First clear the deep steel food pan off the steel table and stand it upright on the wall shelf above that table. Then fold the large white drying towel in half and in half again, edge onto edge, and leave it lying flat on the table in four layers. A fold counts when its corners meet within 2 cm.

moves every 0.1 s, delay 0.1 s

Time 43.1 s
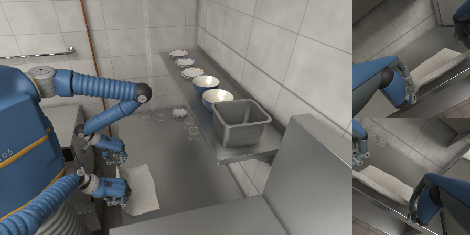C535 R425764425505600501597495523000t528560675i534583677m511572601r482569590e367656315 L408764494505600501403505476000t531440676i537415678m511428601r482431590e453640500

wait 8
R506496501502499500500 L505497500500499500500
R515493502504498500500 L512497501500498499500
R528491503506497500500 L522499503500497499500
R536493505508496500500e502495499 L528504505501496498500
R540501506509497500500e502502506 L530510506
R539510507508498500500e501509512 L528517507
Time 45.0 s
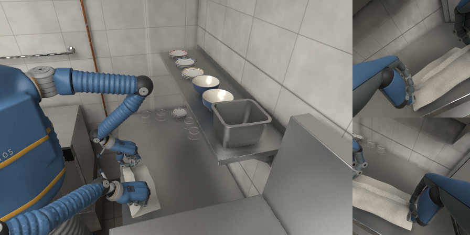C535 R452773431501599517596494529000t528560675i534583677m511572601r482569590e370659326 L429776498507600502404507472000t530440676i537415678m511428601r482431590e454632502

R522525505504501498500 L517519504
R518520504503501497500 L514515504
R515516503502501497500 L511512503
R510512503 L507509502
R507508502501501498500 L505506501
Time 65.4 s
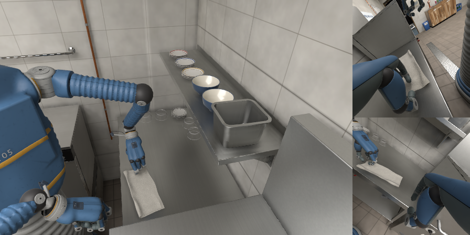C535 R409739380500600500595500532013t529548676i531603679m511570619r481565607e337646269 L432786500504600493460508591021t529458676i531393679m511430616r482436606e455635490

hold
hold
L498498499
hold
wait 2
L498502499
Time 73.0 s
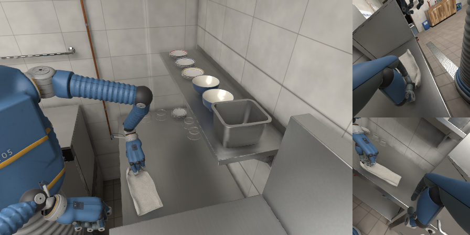C535 R409739380500600500595500532013t529548676i531603679m511570619r481565607e337646269 L432790499503600493460508591000t529432675i533407676m511428601r482431590e455639490

L498501501
hold
L498501501500500499500
hold
L498501501499500499500
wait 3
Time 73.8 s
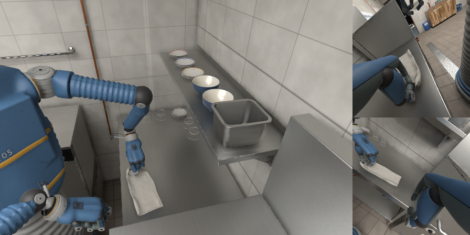C535 R409739380500600500595500532013t529548676i531603679m511570619r481565607e337646269 L432790499504600491460509591000t529432675i533407676m511428601r482431590e454640491

L498496499
L499489497
L502480493
L504473488
L507468481
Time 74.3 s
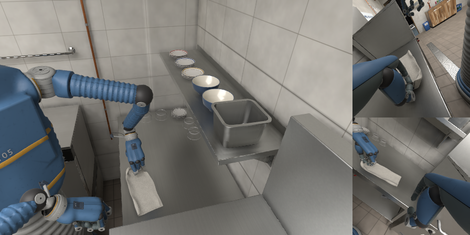C535 R409739380500600500595500532013t529548676i531603679m511570619r481565607e337646269 L432786497504600492460509591000t529432675i533407677m511428601r482431590e456634489

L508464476i502513494
L510462473
L510463474
L509469478
L506477483
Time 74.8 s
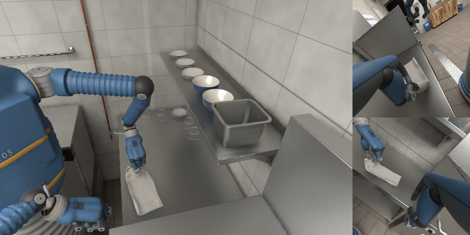C535 R409739380500600500595500532013t529548676i531603679m511570619r481565607e337646269 L437770486504600492460509591000t529432675i533408677m511428601r482431590e458616478

L502487491
L500493496
L499497499
hold
hold
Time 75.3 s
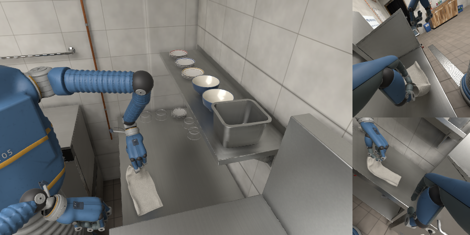C535 R409739380500600500595500532013t529548676i531603679m511570619r481565607e337646269 L439766483504600492460509591000t529432675i533408677m511428601r482431590e458613476

hold
hold
hold
hold
hold
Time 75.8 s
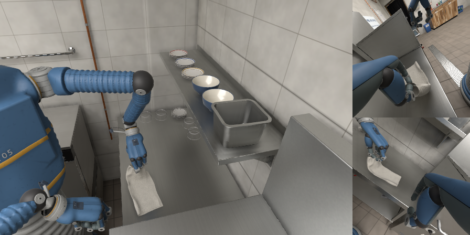C535 R409739380500600500595500532013t529548676i531603679m511570619r481565607e337646269 L439766483504600492460509591000t529432675i533408677m511428601r482431590e458613476

hold
hold
hold
L502493493502500501500
L505488484504500502500
L511480472507500503500
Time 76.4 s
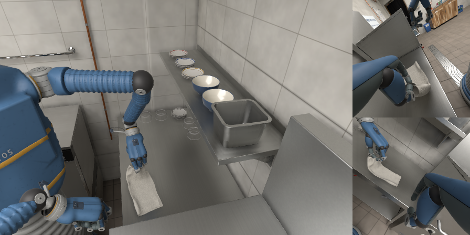C535 R409739380500600500595500532013t529548676i531603679m511570619r481565607e337646269 L440764481503600493460507591000t529432675i533408677m511428601r482431590e458610473

L513476464510501504500
L517478458513501505500
L518485455514500505500
L519497454515500506500
L519505456515500506500
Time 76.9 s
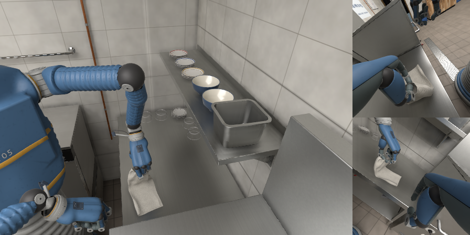C535 R409739380500600500595500532013t529548676i531603679m511570619r481565607e337646269 L447758463494599513460486590000t529432675i533408677m511428601r482431590e450591443

L516509463513501505500
L511507472510501502500
L505503485505500500500
L501499493
hold
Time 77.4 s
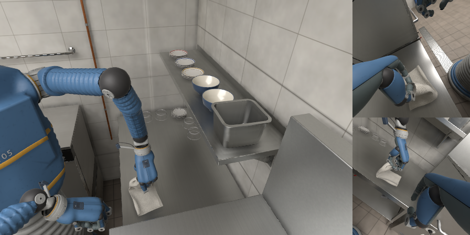C535 R409739380500600500595500532013t529548676i531603679m511570619r481565607e337646270 L452761453488595528461470587000t529432675i533408677m511428601r482431590e443589427

hold
hold
hold
hold
hold
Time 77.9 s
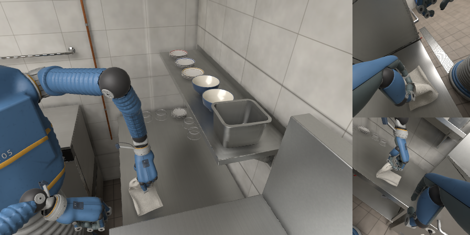C535 R409739380500600500595500532013t529548676i531603679m511570619r481565607e337646269 L452761453489596527461471587000t529432675i533408677m511428601r482431590e443589427

L500504497501499500500
L501510493502497501500
L504519487503495501500e499518491
L506523483503493502500e498521488
L508526481504492501500e498523488
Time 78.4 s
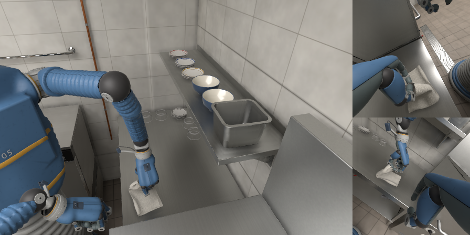C535 R409739380500600500595500532013t529548676i531603679m511570619r481565607e337646270 L454767449484594529457467584000t529432675i533408677m511428601r482431590e442594425

L508526482504492501500e499523491
L506526482503492500500
L505525485502492500500
L505521486501493499500
L504517489500494499500
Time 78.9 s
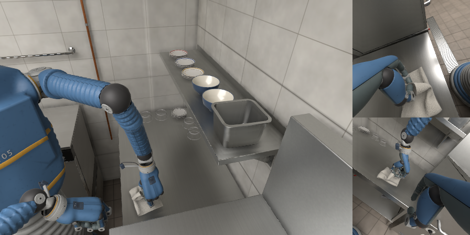C535 R409739380500600500595500532013t529548676i531603679m511570619r481565607e337646270 L457780442477592532447461575000t529432675i533408677m511428601r482431590e443603422

L503512491500496499500
L501509494500497499500
hold
hold
hold
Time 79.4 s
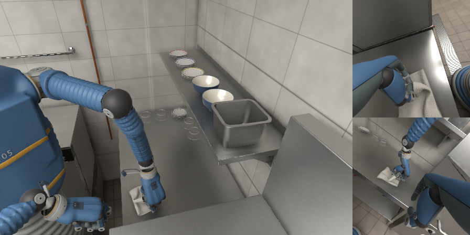C535 R409739380500600500595500532013t529548676i531603679m511570619r481565607e337646270 L459785439476592531444461573000t529432675i533408677m511428601r482431590e443607422

L498499500
hold
hold
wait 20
L499498498
L500498496499500499500
